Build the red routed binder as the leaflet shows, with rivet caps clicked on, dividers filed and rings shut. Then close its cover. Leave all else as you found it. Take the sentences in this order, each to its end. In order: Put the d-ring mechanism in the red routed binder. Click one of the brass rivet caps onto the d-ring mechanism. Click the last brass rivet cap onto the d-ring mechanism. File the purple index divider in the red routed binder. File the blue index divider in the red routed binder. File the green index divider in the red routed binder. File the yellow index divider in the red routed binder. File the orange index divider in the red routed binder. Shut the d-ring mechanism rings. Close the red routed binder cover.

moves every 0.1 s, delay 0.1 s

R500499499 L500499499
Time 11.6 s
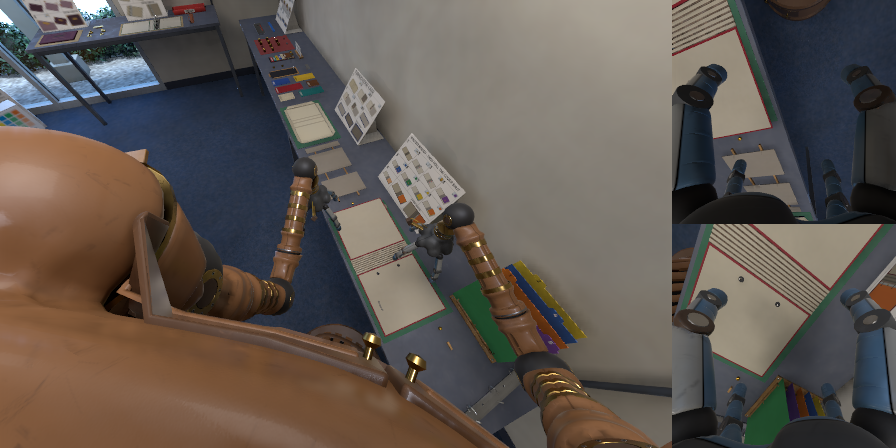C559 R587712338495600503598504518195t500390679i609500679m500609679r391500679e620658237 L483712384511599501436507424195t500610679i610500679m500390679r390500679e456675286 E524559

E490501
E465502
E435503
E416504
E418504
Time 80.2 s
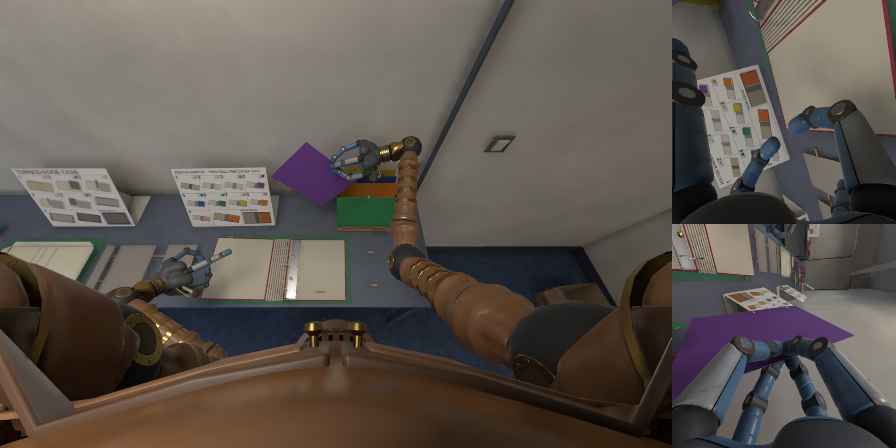C561 R496662402402521500486435575003t500486677i511497676m502509678r493499678e551660298 L375713323530570565543551426024t500522662i643500660m500478663r354500658e444676225 E500560

R480506473483510508500t498522485
R490512465480511505500t498522485
R497518460480511504500t498522485i470511477
R502524458480511505500t498522485
R507529457480510505500t498522485r542497462
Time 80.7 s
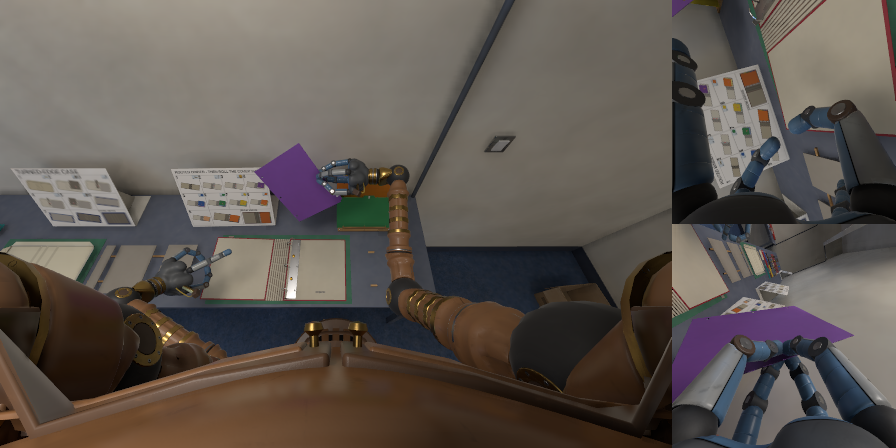C561 R488668386402512514508463593003t500486677i511497676m502509678r493499678e555673270 L375713323530570565543551426024t500522662i643500660m500478663r354500658e444676226 E500560

R510532457480510505500t498522485
R510533457481509504500t498522485i470512478
R511533457482509504500t498522485i471512478r542496462
R511533458483509504500t498522485
R513534459483508504500t498522485r542496461
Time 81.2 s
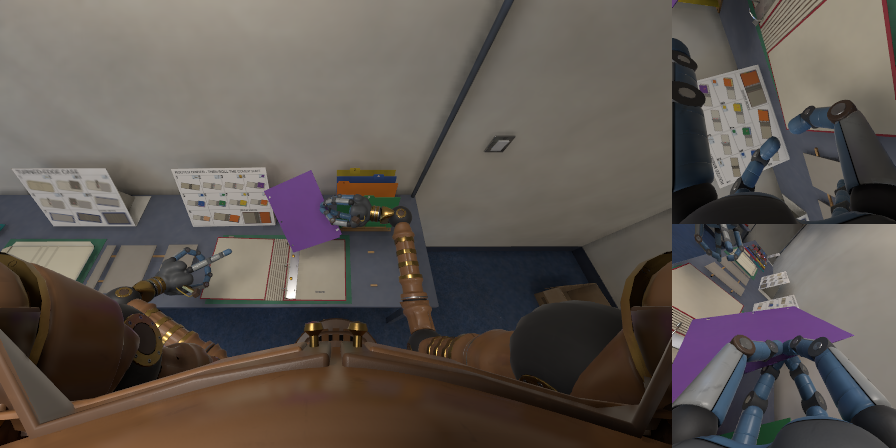C561 R492686364405513528528500596003t500486677i511497676m502509678r493499678e568677237 L375713323530570565543551426024t500522662i643500660m500478663r354500658e444676226 E500560

R514534460483508504500t498521485e525494454
R514535462483509503500t498521485i471513478
R513536463483509503500t498521485
R512536465483509504500t498521486r543495461
R511537467482509504500t497521486
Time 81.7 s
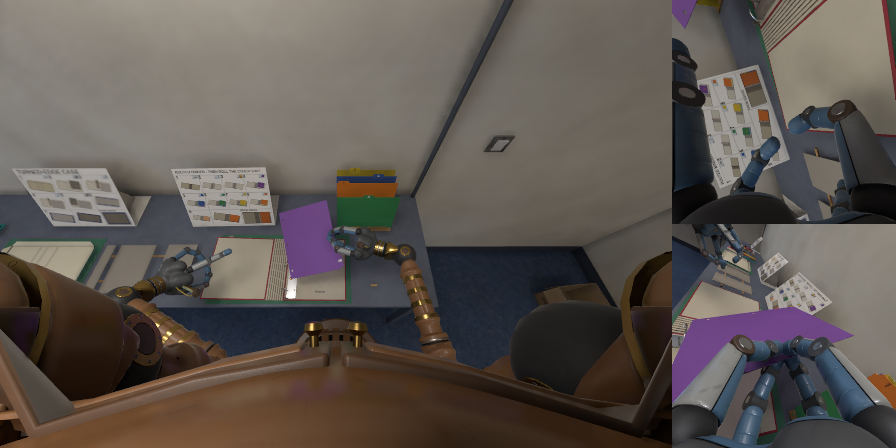C561 R499706344410518539543533584003t500486677i511497676m502509678r493499678e579672213 L375713324530570565543551426024t500522662i643500660m500478663r354500658e443676227 E500560

R510538472482509503500t497521486r543495460
R508537479484508503500t497521486i472514479
R505530487489505502500t497521486
R502522494t497521486
R501512498t497521486r543495459
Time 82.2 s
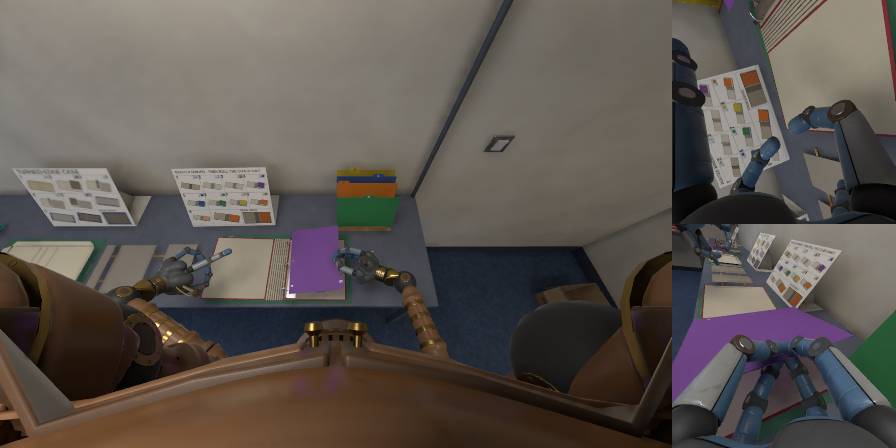C560 R503726333414525545551556565003t500486677i511497676m502509678r493499678e580669206 L375713324530570565543551426024t500522662i643500660m500478663r354500658e444676227 E500560

R500504499500500500500t497521486
Rt497521486i472515479
Rt497521486r544494459
Rt497521486
R500500498499500499500t497520486
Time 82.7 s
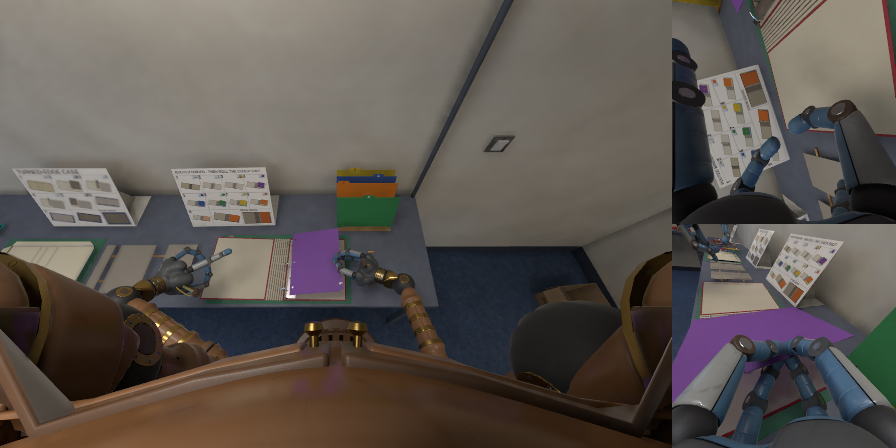C561 R503728332414526545551556565003t500486677i511498676m502509678r493499678e579670206 L375713324530570565543551426024t500522662i643500660m500478663r354500658e444676227 E500560

R500500497499501496500t497520486r544494458
R499501496499502495500t497520486i473516480
R499501496498502495500t497520487e507497494
R499501496498502496500t497520487e507497496
R500501497499501497500t497520486
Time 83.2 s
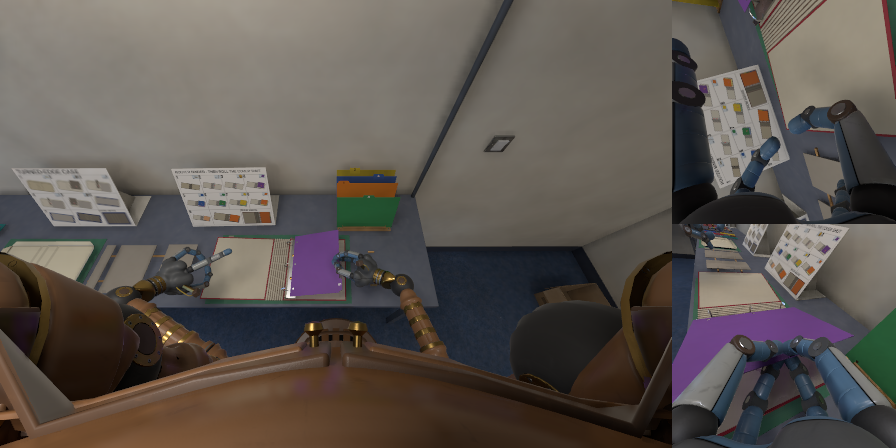C561 R503729331418534546557554562003t500486677i511498676m502509678r493499678e582668204 L375713324530570565543551426024t500522662i643500660m500478663r354500658e444676227 E500560

R500503498500501498500t497520486
R500504499t497520486i474517480r544493457
R501505499500500500500t497520487
R501505499t497520487
R502506499500500501500t497520487i474517481r545493457
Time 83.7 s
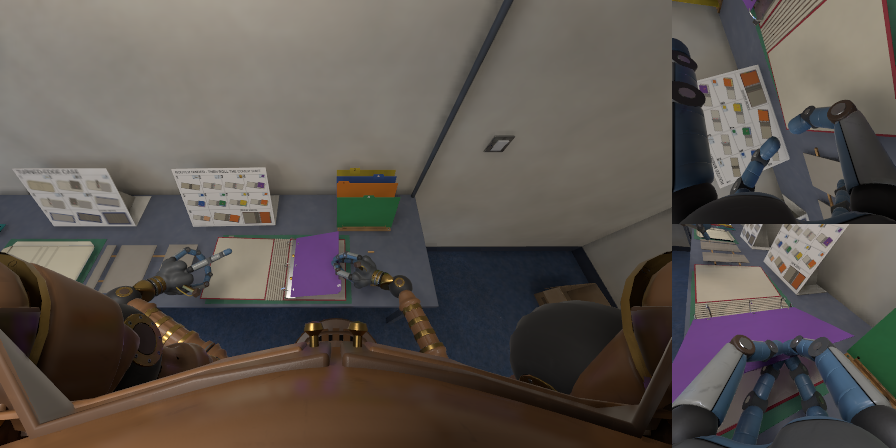C561 R503732331419536547559553561003t500486677i511498676m501509678r493499678e582668204 L375713324530570565543551426024t500522662i643500660m500478663r354500658e444676227 E500560

R502506499500500502500t497520487
R502507499500500503500t497520487i474518481
R502509499500500503500t496520487r545493456
R502509499500500503500t496520487
R502509499500500503500t496520487
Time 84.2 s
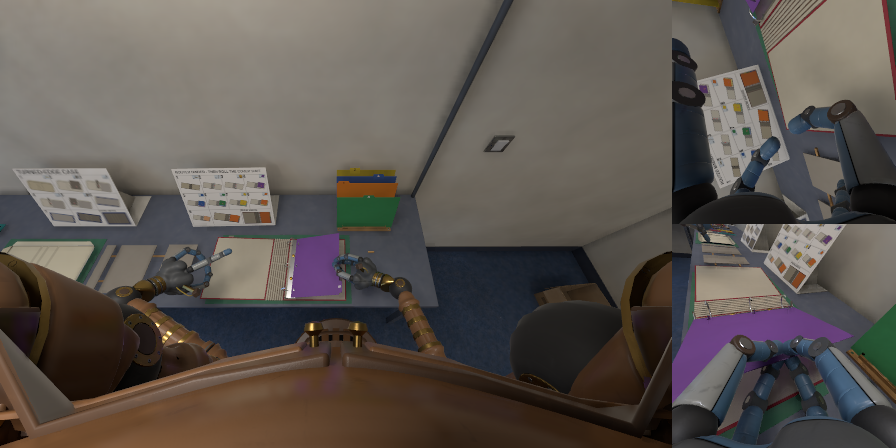C561 R503736331418532546556555561003t500486677i511498676m502509678r493499678e580669206 L375713324530570565543551426024t500522662i643500660m500478663r354500658e444676227 E500560

R501506499500500502500t496520487i475518481
R501502499t496519487i475519481
R501500499t496519487
Rt496519487r545492455
Rt497518488i475516482m499464470r544494457
Rt498509495i487506493m499481488r524497483
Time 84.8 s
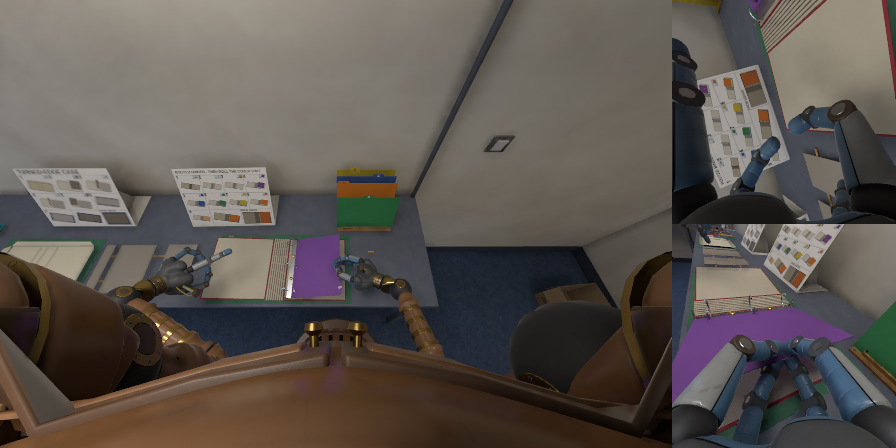C561 R504738331417531546555556561003t500486677i511498677m502509678r493499678e579670207 L375713324530570565543551426024t500522662i643500660m500478663r354500658e444676227 E500560

Rt500499500i499500500m500499500r501500500
Ri501500500m500501500r499500500
Rt500499499i502501499m500501499r499500499
Rt500499499i502502499m500501498r499500498
Rm500500499r500499499
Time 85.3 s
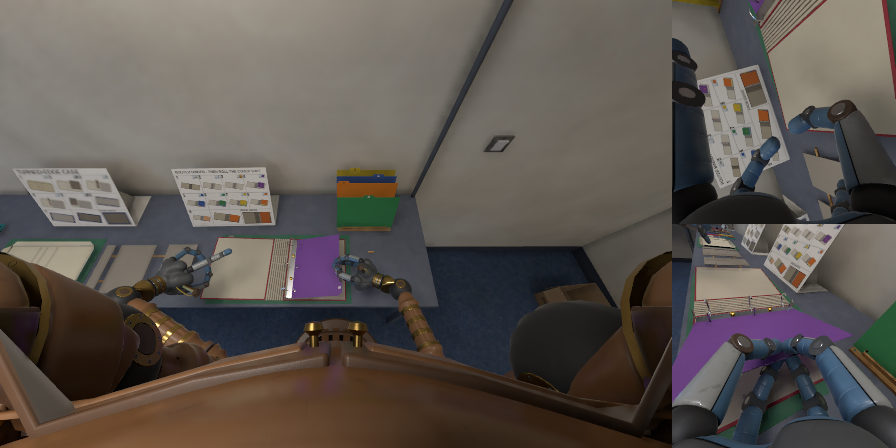C561 R504738331417531546555556561010t500483677i513497676m501512679r490500679e579670207 L375713324530570565543551426024t500522662i643500660m500478663r354500658e444676227 E500560

hold
Ri501501501
R501503499498500497500t500493501i509502501m500509500r491499499
R502508499496500491500t500494501i509503502m499508500r487500499
R503511499494500487500t500492501i509502501m499510500r484500499
R504511500493500487500t500493501i507501501m499508500r486501500
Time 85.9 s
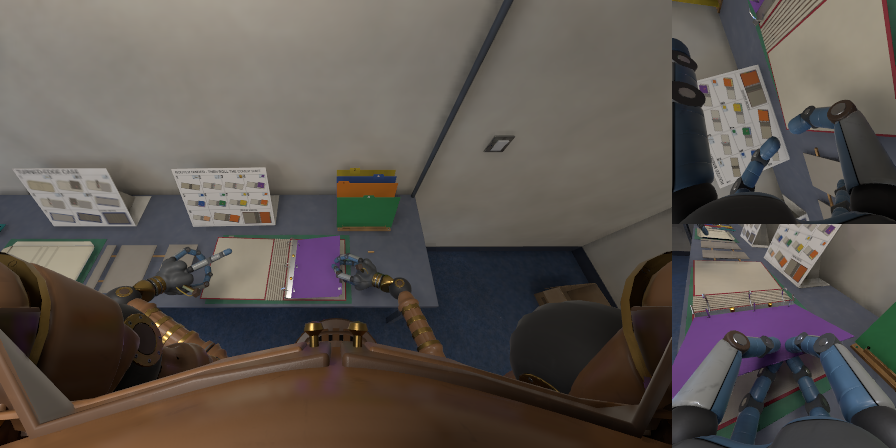C561 R504741330420540545560554559022t500477678i521499678m501519678r481499677e581669207 L375713324530570565543551426024t500522662i643500660m500478663r354500658e444676227 E500560

R507509499495500490500t500492501i507500501m500509500r492501501
R510505497498500494500t500492501i508500501m500512501r493501502
R513501495t500495500m500511500r496500501
R515499494t500499500m500507500
R516495494m500501500e508496494
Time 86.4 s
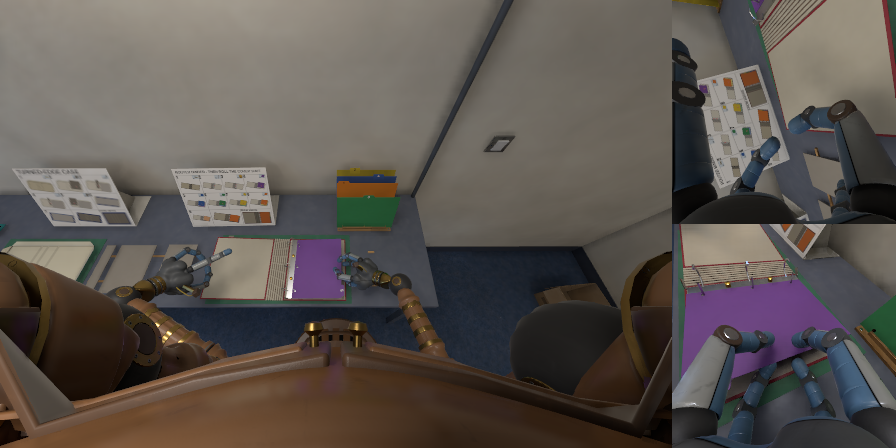C561 R509745329426552542567549556047t500467679i531500679m500533679r468500679e583669205 L375713324530570565543551426024t500522662i643500660m500478663r354500658e444676227 E500560

R516490495m500498500
R516483496
R517478496m500499500
R512473501502496498500t500501500i498500499m500499500r501500500
R507468511506490495500t500504498i493500497m500494498r506500498
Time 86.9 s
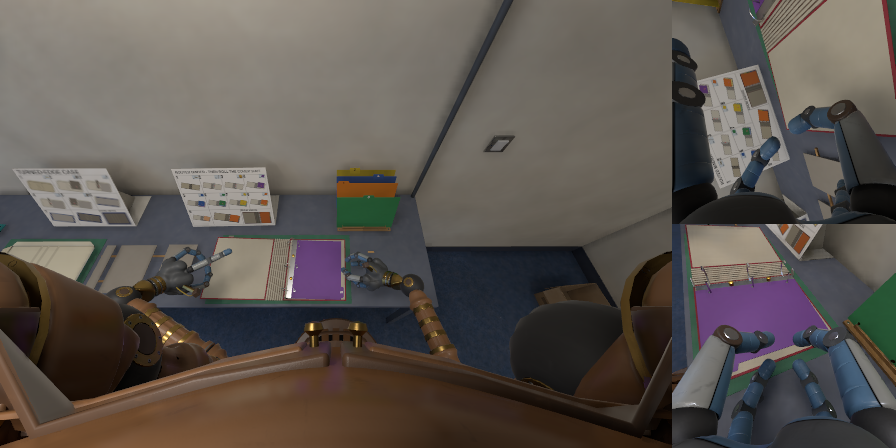C561 R518737327426553542567549556045t500468679i531500679m500533679r468500679e587666201 L375713324530570565543551426024t500522662i643500660m500478663r354500658e443676227 E500560

R505465519508486493500t500501500i499500500m500498500r502500500
R505464524509485493500t500504499i494500498m500494498r506500498
R506464526509485493500t500508497i489500495m500489495r511500495
R506464528509485493500t500501499i498500499m500498499r502500499
R506464530509485493500t500503499i495500498m500494498r506500498e488513543
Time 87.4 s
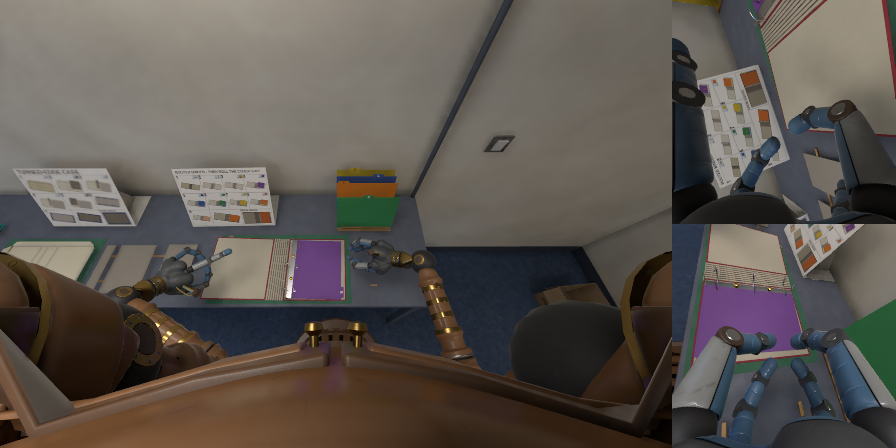C561 R521717339424557531554530579029t500475676i522500675m500524675r477500675e585671216 L375713324530570565543551426024t500522662i643500660m500478663r354500658e443676227 E500560

R507464532509485493500t500494503i508500504m500508504r492500504
R507465534509485493500t500497501i504500502m500504502r496500502
R507466535509485492500t500504498i495500498m500495498r505500498
R506469533508486492500t500501500i500500501m500499500r501500500
R506473530507488493500t500506498i492500496m500491496r509500496
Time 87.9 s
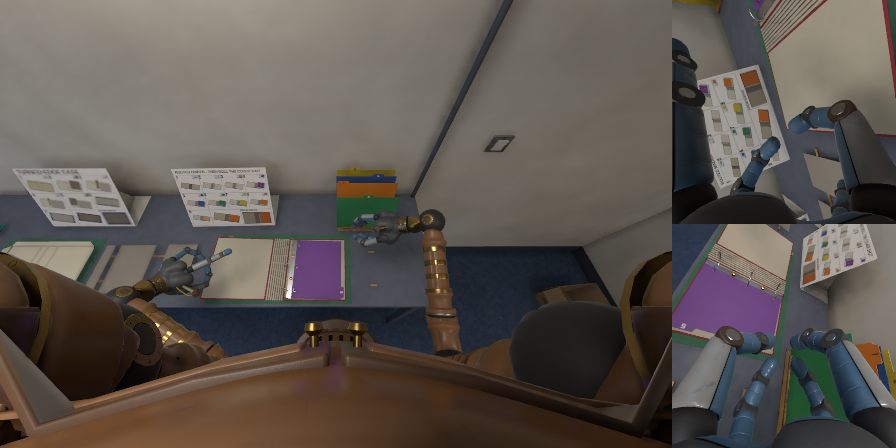C561 R526698357425563520532508594031t500474676i523500676m500524676r476500676e569677244 L375713324530570565543551426024t500522662i643500660m500478663r354500658e443676226 E500560

R506476529507488494500t500497503i506500503m500504503r495500503
R506477532507488493500t500499501i500500501m500501501r499500501
R506477534507488493500t500496502i507500503m500507503r493500503
R505481529506489494500t500499501i503500502m500503502r497500502
R504486522505492495500e491489536
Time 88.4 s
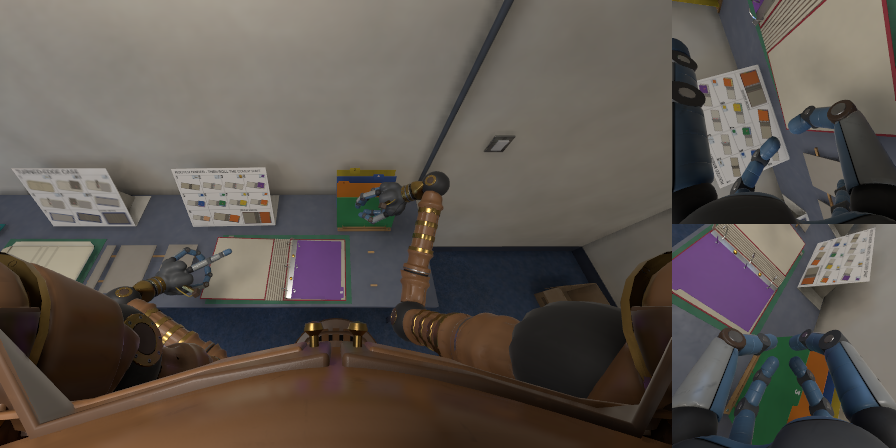C561 R529686374429569512510493599034t500473678i525500678m500526678r474500678e551672273 L375713323530570565543551426024t500522662i643500660m500478663r354500658e444676226 E500560

R504489518504494495500t500501500e506492525
R505491516503494496500e513493522
R506491516504494497500i499500500m500499500r501500500e514493521
R505491523505492496500e514490527
R505489532507490494500e514485535
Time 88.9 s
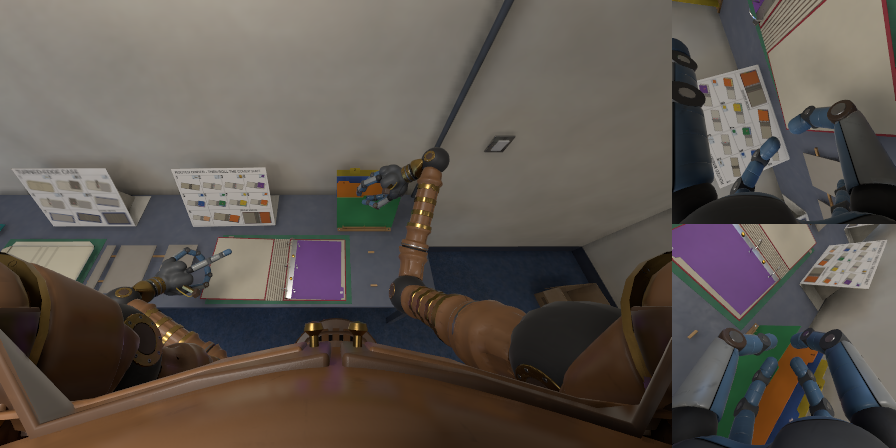C561 R532681384433574508495485599034t500473679i527500679m500527679r473500679e556667287 L375713323530570565543551426024t500522662i643500660m500478663r354500658e444676226 E500560

R506491537508488493500t500501500m500499500r501500500e511481539
R507494540508487493500
R507498540508486492500i498500499m500498499r502500499
R508501538509486492500t500504498i492500497m500492497r508500497
R508504535509486492500t500501500i499500500m500499500r501500500
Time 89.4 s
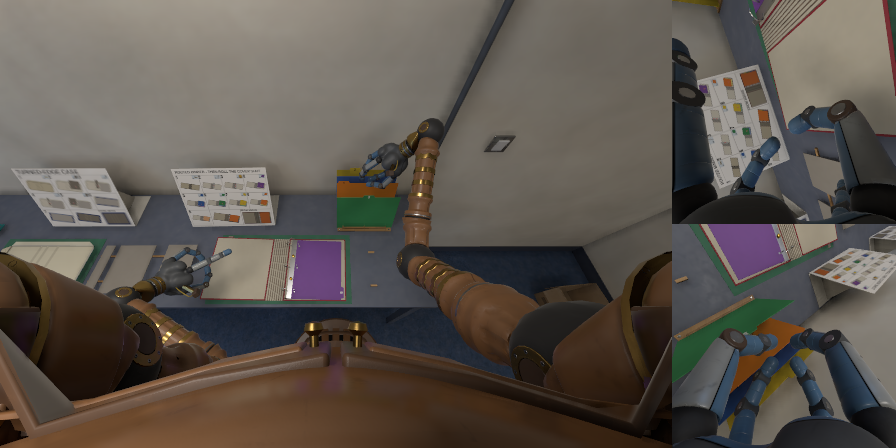C561 R535679405442581502468474591032t500474679i525500679m500526679r475500679e561654308 L375713323530570565543551426024t500522662i643500660m500478663r354500658e444676225 E500560

R507508532508486492500
R506513528508486491500
R505518523509486491500
R503520515507488493500r499500500
R502521506
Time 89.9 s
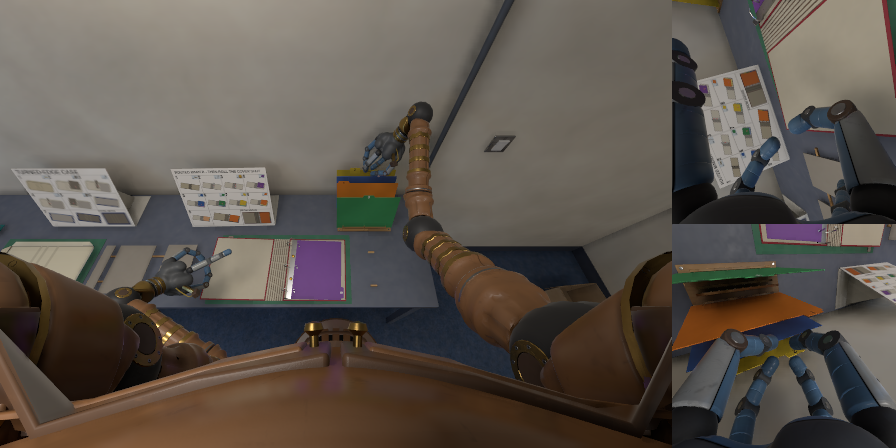C561 R539687421455589499440470574030t500475679i525500679m500525679r476500679e564644320 L375713323530570565543551426024t500522662i643500660m500478663r354500658e444676225 E500560

R501517500502499499500
R500508498
hold
hold
hold
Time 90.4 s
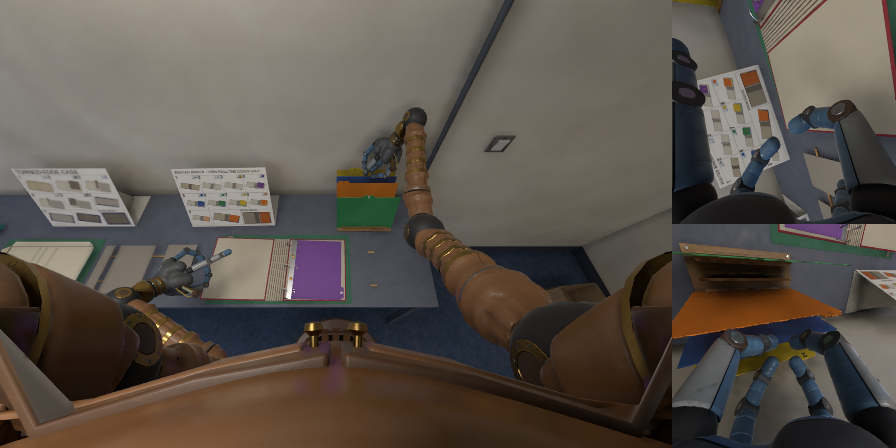C561 R540692423457590500437469571030t500475679i525500679m500525679r475500679e564645319 L375713323530570565543551426024t500522662i643500660m500478663r354500658e444676225 E500560

R500500499
hold
hold
R500499499
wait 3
R500505499
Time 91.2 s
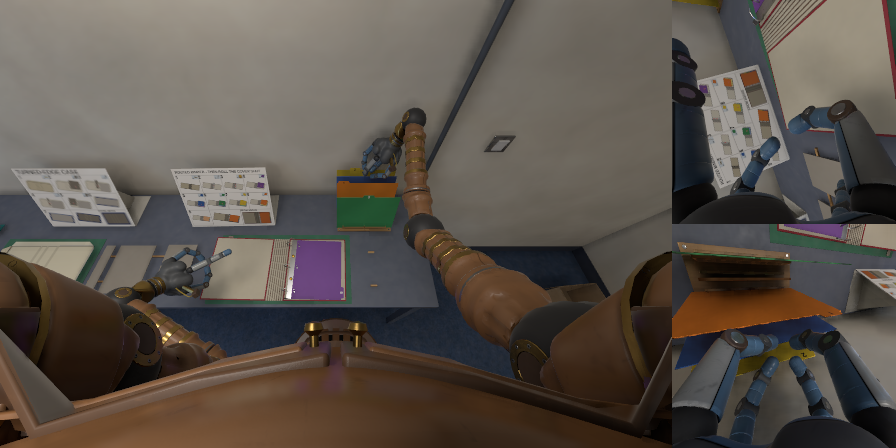C561 R539693423457590500437469571030t500475679i525500679m500525679r475500679e564645319 L375713323530570565543551426024t500522662i643500660m500478663r354500658e444676225 E500560

R500512499500500501500
R500514499500499501500
R500512500
R500509500
R500509498
